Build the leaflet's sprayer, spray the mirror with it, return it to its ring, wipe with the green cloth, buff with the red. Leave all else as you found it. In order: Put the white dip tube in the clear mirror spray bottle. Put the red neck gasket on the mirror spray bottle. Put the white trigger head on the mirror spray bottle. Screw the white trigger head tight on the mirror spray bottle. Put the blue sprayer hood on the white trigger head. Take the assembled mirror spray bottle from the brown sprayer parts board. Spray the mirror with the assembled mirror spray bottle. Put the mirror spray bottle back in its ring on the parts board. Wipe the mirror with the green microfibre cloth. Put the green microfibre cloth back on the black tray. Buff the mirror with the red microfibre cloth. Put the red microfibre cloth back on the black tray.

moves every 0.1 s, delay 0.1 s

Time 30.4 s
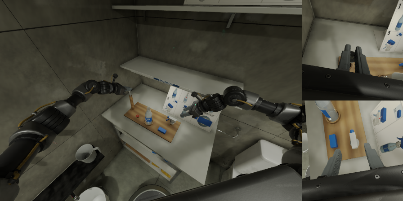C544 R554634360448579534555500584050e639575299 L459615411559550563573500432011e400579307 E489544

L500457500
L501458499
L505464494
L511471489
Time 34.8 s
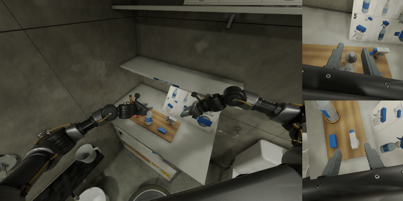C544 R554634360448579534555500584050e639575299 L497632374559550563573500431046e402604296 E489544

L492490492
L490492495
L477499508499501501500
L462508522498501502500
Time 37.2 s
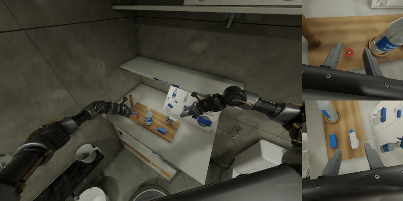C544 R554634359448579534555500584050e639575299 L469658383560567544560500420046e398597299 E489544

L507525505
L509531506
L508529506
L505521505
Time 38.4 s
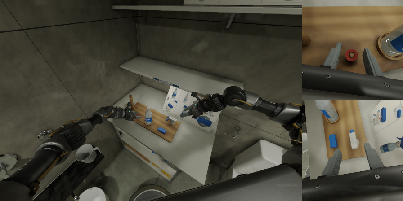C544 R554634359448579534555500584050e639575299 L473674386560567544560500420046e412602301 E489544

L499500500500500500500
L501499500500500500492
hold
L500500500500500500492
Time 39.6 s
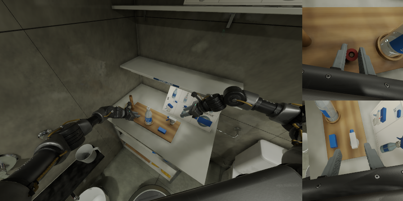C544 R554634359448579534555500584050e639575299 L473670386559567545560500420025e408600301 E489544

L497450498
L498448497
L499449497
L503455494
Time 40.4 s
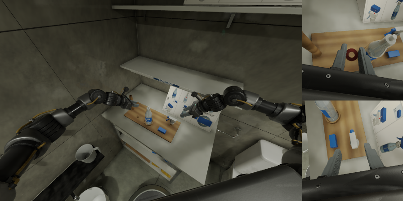C544 R554634360448579534555500584050e639575299 L476633381559567545560500420025e395587302 E489544

L528486477
L530489475
L529491477
L519495485
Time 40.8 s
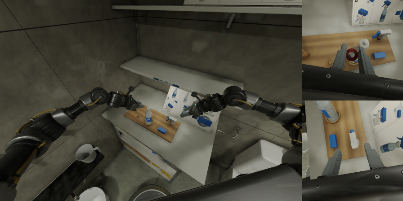C544 R554634359448579534555500584050e639575299 L488627371559567545560500420025e398588303 E489544

hold
hold
hold
hold
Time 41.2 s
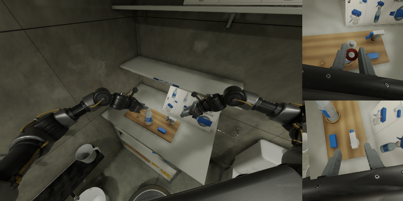C544 R554634359448579534555500584050e639575299 L491627368559567545560500420025e399588303 E489544

L506500504
L511501509
L514502511
L513503511
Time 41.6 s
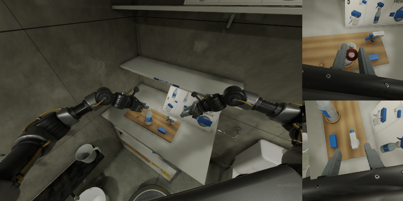C544 R554634360448579534555500584050e639575299 L494627371559567545560500420025e403588305 E489544

L509504508
L505505505
hold
hold
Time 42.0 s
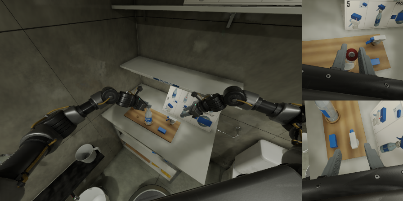C544 R554634359448579534555500584050e639575299 L497629374559567545560500420025e406588306 E489544

hold
hold
hold
L501501499
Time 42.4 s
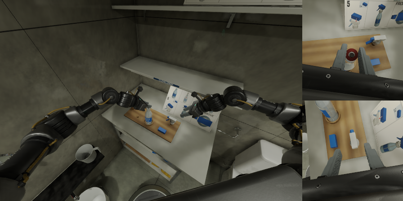C544 R554634360448579534555500584050e639575299 L497629374559567545560500420025e406588306 E489544

L501503499
L500506499
L499507500
L500507500500500500517
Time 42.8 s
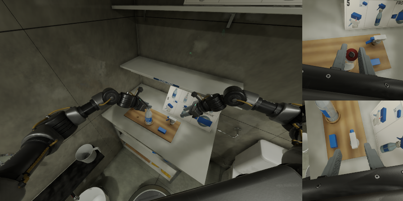C544 R554634360448579534555500584050e639575299 L497631374559567545560500420025e406589306 E489544

L500504500
hold
hold
L499499499500500500513
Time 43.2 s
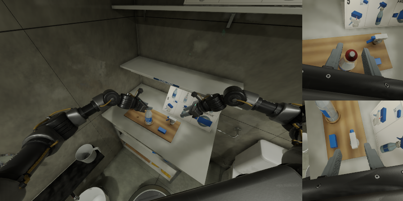C544 R554634359448579534555500584050e639575299 L497632374559567545560500420042e407590305 E489544

L495495497
L491489494
L490486492
L489484491501501499533
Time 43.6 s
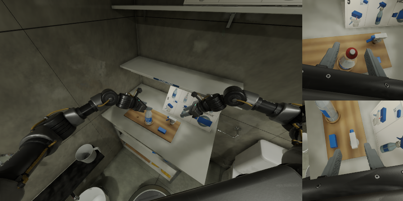C544 R554634359448579534555500584050e639575299 L495629372559567545560500420055e403588305 E489544

L484483489504503496500
L479484487506505491500
L476501484507507488500
L475519484508508487500e469536461
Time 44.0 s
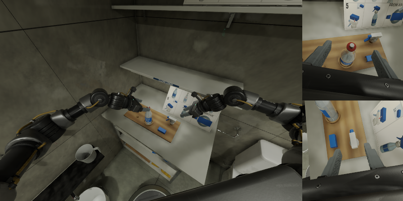C544 R554634359448579534555500584050e639575299 L488623367567559546556500417088e390592297 E489544

L481533487508506486500
L489539492508504486500
L499542499508503486500
L507542505508501486500
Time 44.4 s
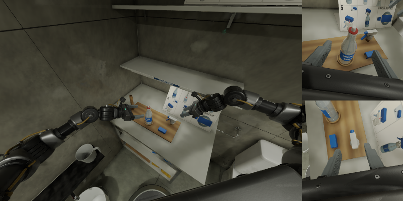C544 R554633360448579534555500584050e639575299 L481637363580540545549500413088e386608283 E489544

L513540509508499486500
L515537511508498487500
L511522508505498492500
hold
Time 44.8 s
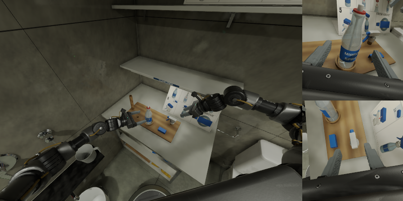C544 R554634359448579534555500584050e639575299 L486653366585518549549500413088e398620279 E489544

L501500500
L500500499500500500500
hold
hold
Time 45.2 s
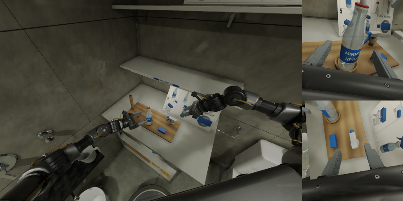C544 R554633360448579534555500584050e639575299 L487653367585517549550500413088e398620279 E489544

R488514499495501494497 L509505506
R476526499490501488507e466512539 L517510511
R474531504489500485500 L520513513
R481531508490499485500 L519513514
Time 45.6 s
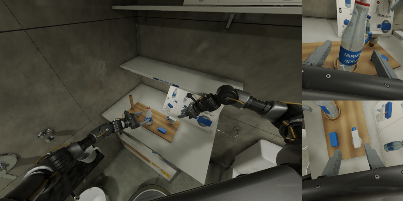C544 R547641360457586527555501583047e627579312 L491656370585517549550500413088e405620283 E489544

R488527508490499484500e455500538 L520512513
R493521508491500484500e455492536 L520510511
R496516509491500484500e455487533 L517507509
R498514508491500484500e455486529 L512504507500500501460
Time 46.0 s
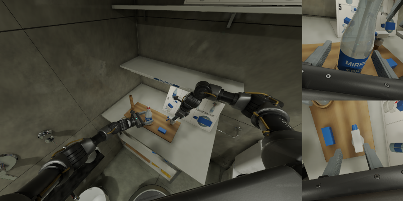C544 R543652363477596513555501584047e608577327 L500661375585517549550500413088e417619288 E489544

R498512509491500484500e453484527 L507502504500500500460
R499512508491500485500e453485523 L502501501500500500460
R499512505495500490500e468490514 L500500500
R500514502e485495506 L500499500500500500460
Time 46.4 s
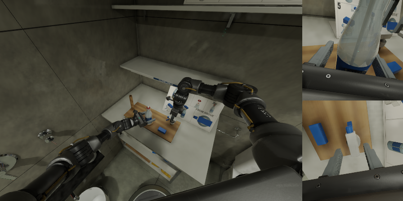C544 R542657366499600500555501584047e591571336 L503662376586517549550500413065e420619289 E489544

R502517499e495499502 L500500499500499500460
R501516500e495499502 L501500499500500500490
R500510500 L500500500500500500490
R499503500 L499499500500500500490
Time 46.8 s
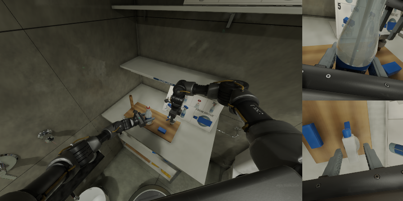C544 R542664367500600500555500584047e588571337 L502662376585517549550500413057e419619289 E489544

L499499500
R500500499500500500460
R500500500500500500460
R500500500500500500460
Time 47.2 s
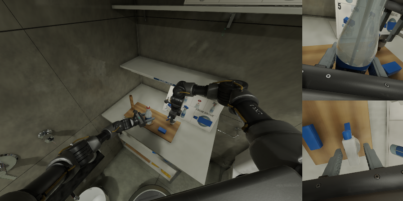C544 R543664367500600500555500584039e589571337 L502662376585517549550500413057e420619289 E489544

R500499500500500500469 L500500500
hold
hold
R500498500
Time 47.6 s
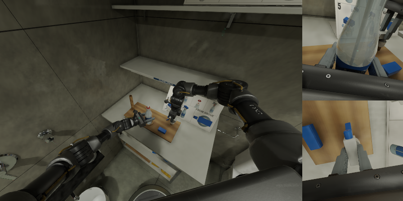C544 R543664367500600500555500584021e589571337 L502662376585517549550500413057e420619289 E489544

R500490500
R500481500e503483502
R500476500e502476503
R498476500500501500500e499474504
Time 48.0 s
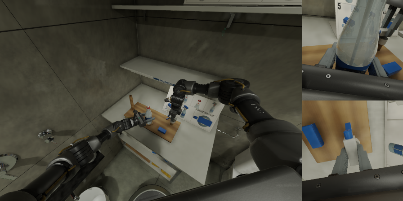C544 R543659367500600500555500584021e590565337 L502662376585517549550500413057e420619289 E489544

R486474501500508500500e489473506
R475471503500515499500e476470508
R473464507501518498500e471461508
R475457509501519498500e471456505
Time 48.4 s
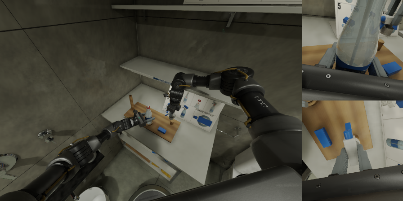C544 R536648368501600501566499575021e582552340 L502662376585517549550500413057e420619289 E489544

R478452508501520499500e475454501
R479452507500519499500e474461499
R473457505500519500500e471467498
R466468501499519501500e469473497
